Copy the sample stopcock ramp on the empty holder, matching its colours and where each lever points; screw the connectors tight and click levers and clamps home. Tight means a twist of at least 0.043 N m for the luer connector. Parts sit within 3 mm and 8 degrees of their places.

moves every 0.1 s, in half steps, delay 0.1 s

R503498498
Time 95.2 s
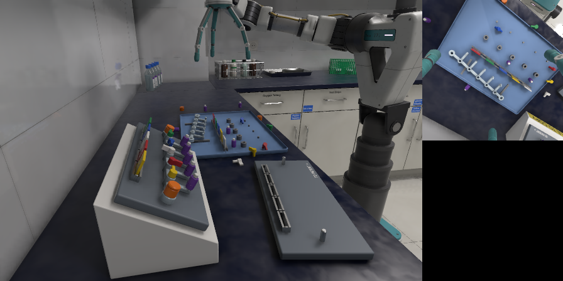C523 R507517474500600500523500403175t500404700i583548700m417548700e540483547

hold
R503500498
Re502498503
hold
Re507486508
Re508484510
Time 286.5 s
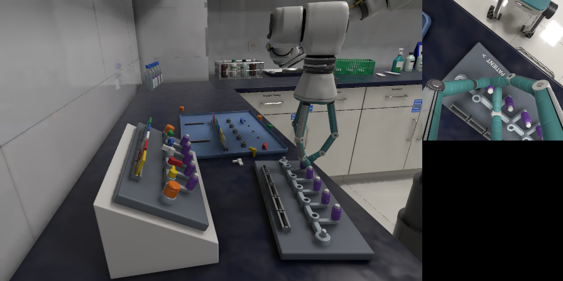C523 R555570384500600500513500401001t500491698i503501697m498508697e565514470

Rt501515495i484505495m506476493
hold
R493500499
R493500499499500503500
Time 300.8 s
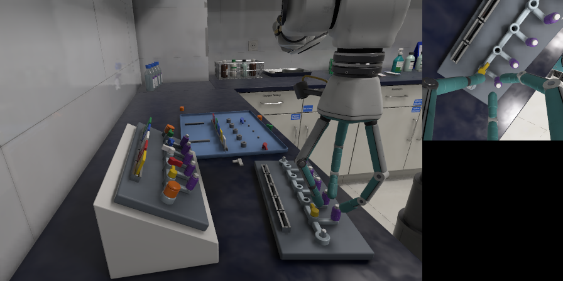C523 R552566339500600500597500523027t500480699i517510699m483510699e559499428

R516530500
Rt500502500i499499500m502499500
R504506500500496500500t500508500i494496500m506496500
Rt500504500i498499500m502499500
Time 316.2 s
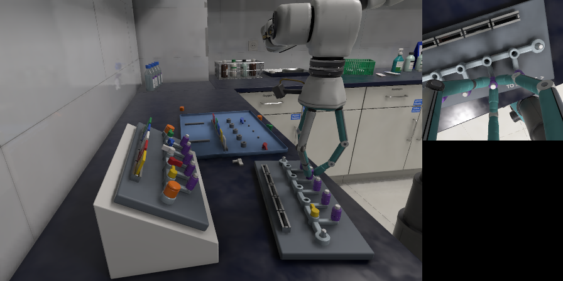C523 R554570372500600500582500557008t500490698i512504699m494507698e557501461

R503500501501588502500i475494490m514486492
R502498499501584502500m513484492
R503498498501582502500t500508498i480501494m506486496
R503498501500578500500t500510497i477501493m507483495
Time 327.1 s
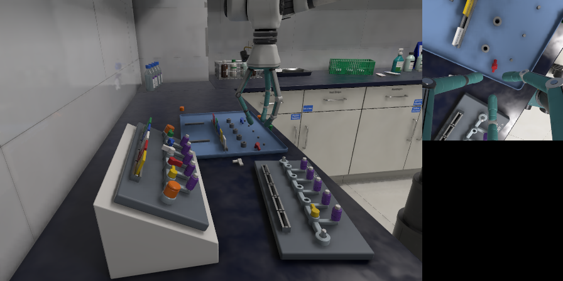C523 R534558423500600500600500504036t500476700i521512700m478512699e564476505

R510508481530464509500t500505500i496498500m504498500
R515516469544446510500t500504500
R516520463556436510500t500508497i491495497m509495497
R518524462563430506500t500500499i499500500m501499500
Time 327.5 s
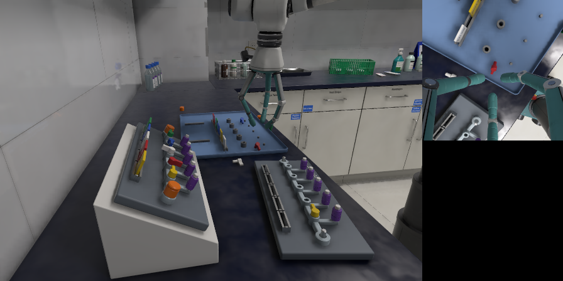C523 R535559421495599514597502522027t500480700i517510699m482510699e558476493

R518524462567428501500t500498501e446496342
R518528462571430495500e453480325
R516530468570434491500e462460317
R510532481560448489500i501500500e476458342
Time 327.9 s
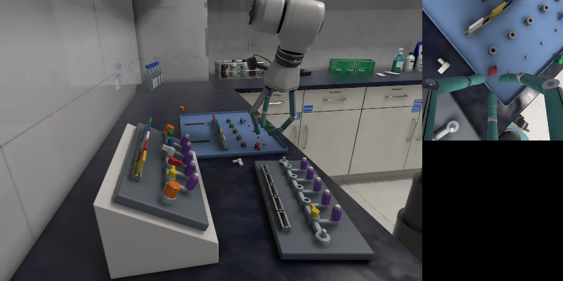C523 R537563417484589544582487556026t500480700i516510699m483509699e550474467

R504532495547462490500e488466381
R502524503528478493500e496480431
R500514504
hold
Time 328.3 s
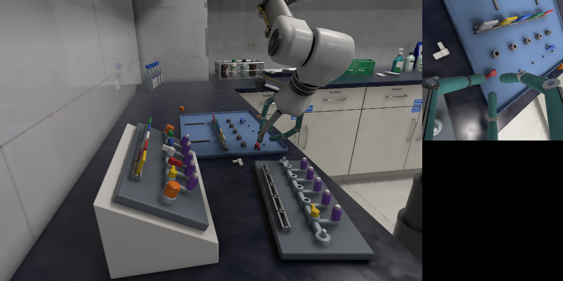C523 R537567417477576560568468566027t500480700i517510699m483510699e548470452

hold
hold
hold
R497506504500510500500t500502499
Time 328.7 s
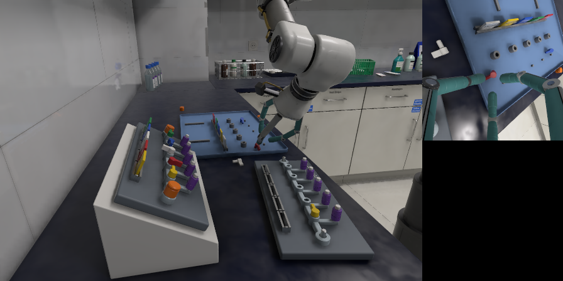C523 R537568417477576561567467566027t500480700i517510699m483510699e548470451

R491514512500520500500t500510497i489494497m510494497
R487526521500528500500t500503500i498499500m501499500
R483532528500530500500t500504499i494496498m506497498
R489536529500522500500t500515495i482489493m518490493
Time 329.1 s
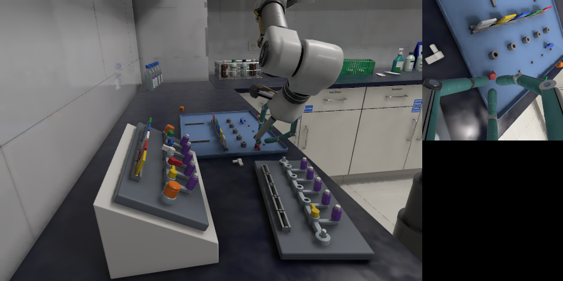C523 R535571420484576563575467558016t500485699i512507698m487507698e549473452

R492532527501514502500t500499500i502501501m499501501
R497522520t500493503
R500512512
Ri503502501
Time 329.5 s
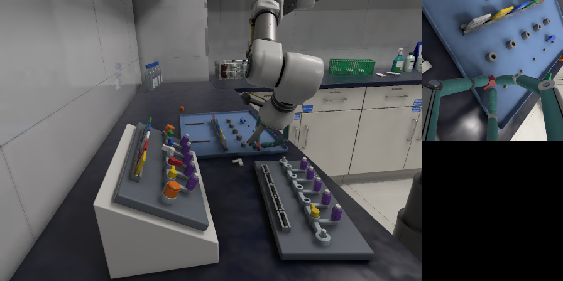C523 R534576424488576564578467553017t500484700i513507699m487507699e549475454

hold
hold
Rt500505500i496498501m503498501
Rt500509497i490495497m509495497
Rt500502500i499499500m501500500
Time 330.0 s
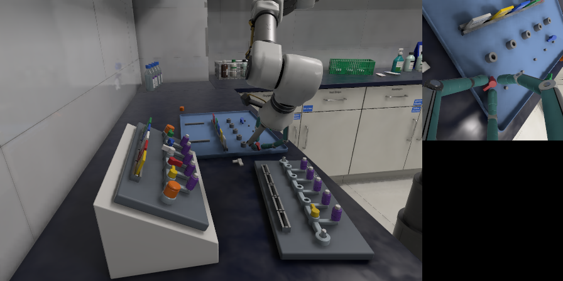C523 R534576424488576564578468553011t500488699i510506700m490506699e549475454

Rt500500501i500499500m500500501
R503488498t500503499i495497498m504498499
R503472498t500510496i487492495m513493495
R503458498t500508497i490494496m509495496
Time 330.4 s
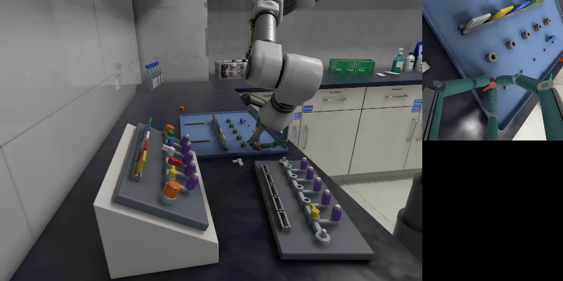C523 R534575424488576564578468553009t500489699i510506699m491505699e549475454

R502450499t500506498
R502458499t500507498i490493496m509495497
R502470499
hold
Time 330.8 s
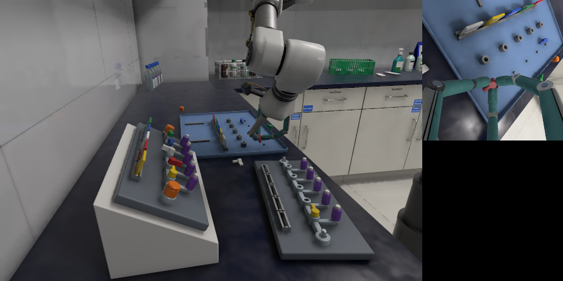C523 R534568424488576564578468553008t500489699i509506699m491505699e548471456

hold
hold
hold
R504494479495492491500
R508490457490482483500
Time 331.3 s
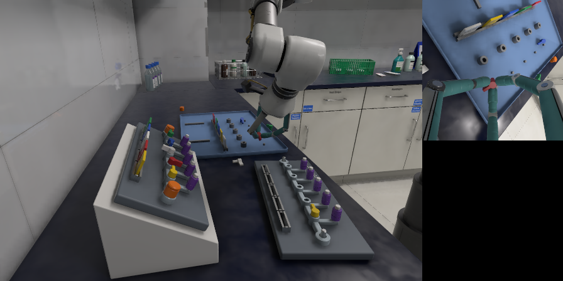C523 R534568424488576564578467554008t500489699i509506699m491505699e548471456

R514484426482468471500
R516482402476456465500
R519476377470442459500
R521474360466432455500
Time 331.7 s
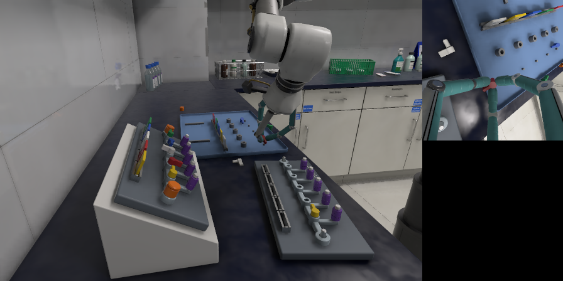C523 R536566410490584553559462571008t500489699i509506699m491505699e548469453

R524472349461424455500
R525472347461420458500
R526474346459418463500
R525474347457416469500
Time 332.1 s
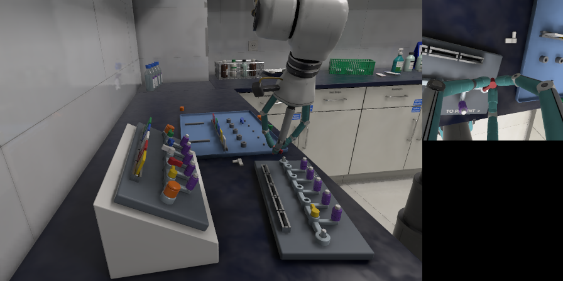C523 R540563385493595531516470594008t500489699i509506699m491505699e548469448

R524478349458418473500
R522480355459420479500
R519488370462428485500
R518498389466436492500
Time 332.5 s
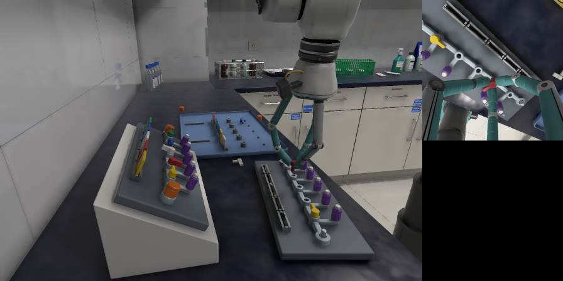C523 R543561361498600508472491596008t500489699i509506699m491505699e549471442

R513514420475454496500
R510528449483470498500
R506526474
hold
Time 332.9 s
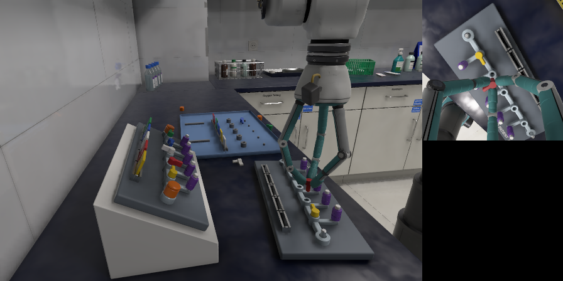C523 R545564350500600497453502588008t500489699i509506699m491505699e550475440

hold
R503500498
R503500498498500501500
hold
